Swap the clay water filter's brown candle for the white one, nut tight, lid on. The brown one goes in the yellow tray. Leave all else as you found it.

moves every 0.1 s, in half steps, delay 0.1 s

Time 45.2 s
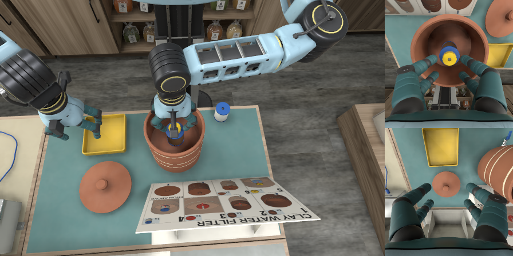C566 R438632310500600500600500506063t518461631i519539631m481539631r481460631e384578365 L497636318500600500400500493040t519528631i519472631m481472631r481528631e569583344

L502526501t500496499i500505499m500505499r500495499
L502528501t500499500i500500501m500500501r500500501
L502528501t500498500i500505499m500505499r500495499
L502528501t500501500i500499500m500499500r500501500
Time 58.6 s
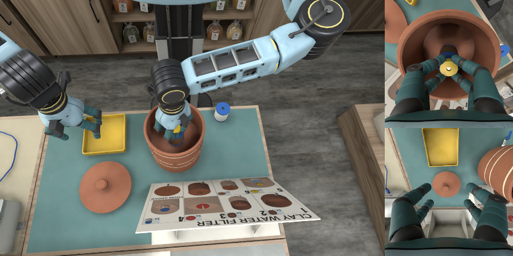C566 R438632310500600500600500506063t518461631i519539631m481539631r481460631e384578365 L496645317500600500569500572008t519512631i519487631m481488630r481512630e568579344

L503498503500454500500
L503498503500418500500
L503498503500390500500
L503498503500370500500t500493497i500512495m500511495r500490496e501516503
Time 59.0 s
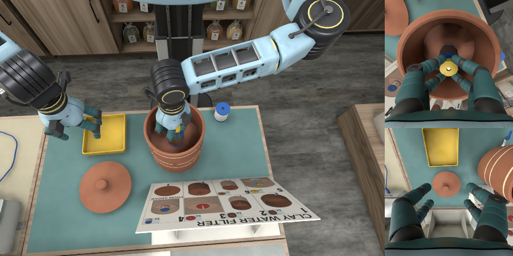C566 R438632310500600500600500506063t518461631i519539631m481539631r481460631e384578365 L496645317500600501547499588008t519512631i519487631m481488630r481512630e568580344

L503498503500362500500t500492496i500514494m500512494r500488495
L503498503500358500500t500491496i500515493m500514494r500487494
L503498503498358499500
L503498503498356499500r500487494
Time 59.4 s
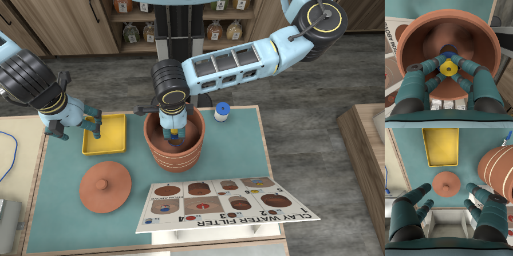C566 R438632310500600500600500506063t518461631i519539631m481539631r481460631e384578365 L497645317500600501475499597007t519511630i519488630m481489630r481512630e568582344

L503498503498356499500i500515494
L504498502500356500500
L504498502500358500500
L501498503500358500500
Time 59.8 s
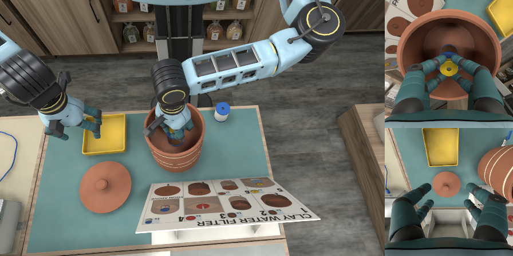C566 R438632310500600500600500506063t518461631i519539631m481539631r481460631e384578365 L497645317500600500414500551007t519511630i519488630m481489630r481512630e568584344

L501498503500358500500
L501498503500356500500
L504496502500356500500e498522505
L504496502500356500500
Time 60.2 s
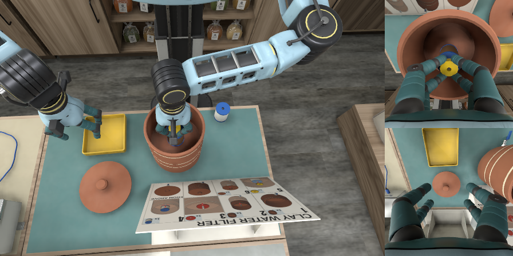C566 R438632310500600500600500506063t518461631i519539631m481539631r481460631e384578365 L497645318500600500403500476007t519511630i519488630m481489630r481512630e568586345

L504496502500358500500
L504498502500358500500
L504498502501358498500
L502498501501356498500
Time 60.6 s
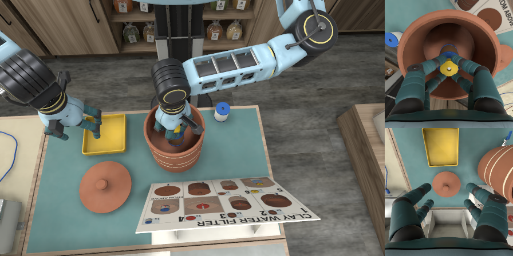C566 R438632310500600500600500506063t518461631i519539631m481539631r481460631e384578365 L496645318499600500447500415007t519511630i519488631m481489630r481512630e568590346

L504496502501356498500
L504496502500356500500
L504496502498358499500
L504496502500358500500
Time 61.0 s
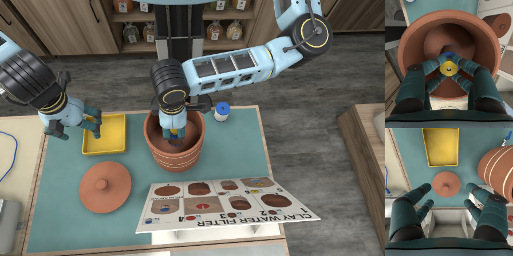C566 R438632310500600500600500506063t518461631i519539631m481539631r481460631e384578365 L496645318500600500522500403007t519511630i519488631m481489630r481512630e567593347

L504498502500358500500
L504496502500356500500
L504496502500360500500
L504496502500378500500
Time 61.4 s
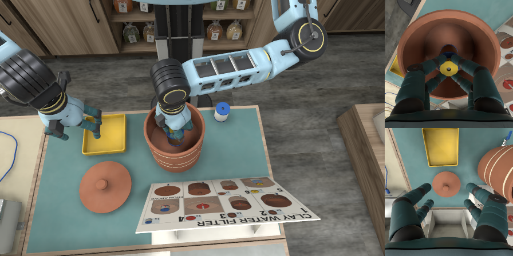C566 R438632310500600500600500506063t518461631i519539631m481539631r481460631e384578365 L496645317500600500584500446007t519511630i519488631m481489630r481512630e567596348

L503496503500404500500
L503496503500438500500
hold
hold
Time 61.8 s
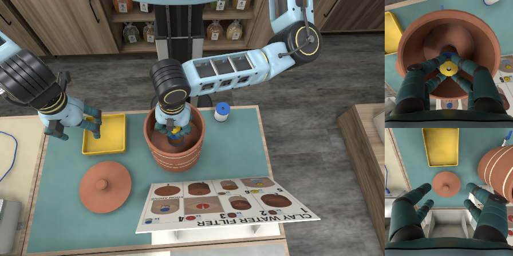C566 R438632310500600500600500506063t518461631i519539631m481539631r481460631e384578365 L496645317500600501600500494007t519511630i519488631m481489630r481512630e566598349

hold
hold
hold
hold
L503498503
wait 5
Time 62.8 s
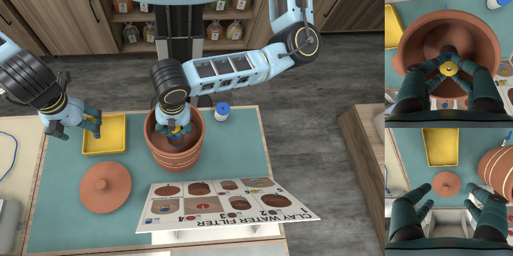C566 R438632310500600500600500506063t518461631i519539631m481539631r481460631e384578365 L496645317500600500600500497010t519512630i519486631m481487631r481513630e566598349

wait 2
Lt499494498i501511496m501510496r501491497
Lt500498499i500503499m500503499r500497499
Lt500501500i500499500m500499500r500501500
Lt500503500i500497500m500497500r500503500
Lt500505500i500494500m500495500r500505500
Lt499509500i500492499m500492500r500509500
Li500492499m500491500r500510500
L501500503t499504501i500496500m500494500r500505501
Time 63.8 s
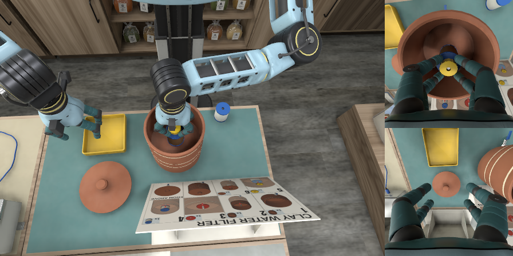C566 R438632310500600500600500506063t518461631i519539631m481539631r481460631e384578365 L496645317500600500600500497025t519520630i519479631m481480631r481521630e566598349

L502500501500504500500i500499500m500498500r500501500
L502500501500522500500m500501500r500499500
L504498502500548500500r500499500
L504498502500584500500
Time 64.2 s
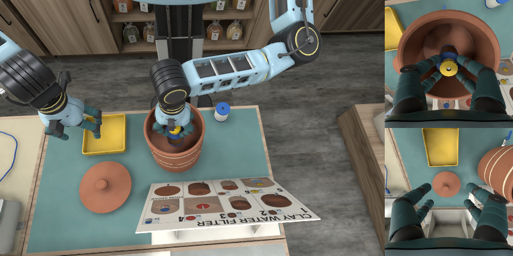C566 R438632310500600500600500506063t518461631i519539631m481539631r481460631e384578365 L496645317500600501599500487028t518522631i519478631m481478631r481522631e566598349

L504498502497612501500
L501498503499632502500
L503498503500638500500
L503498503500642500500
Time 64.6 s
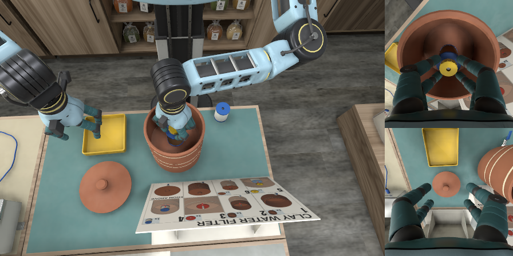C566 R438632310500600500600500506063t518461631i519539631m481539631r481460631e384578365 L496645317500600500571500430028t518522631i519478631m481479631r481522631e567594347

L503498503500642500500
L501498503500642500500
L502498501500642500500
L502498501500642500500
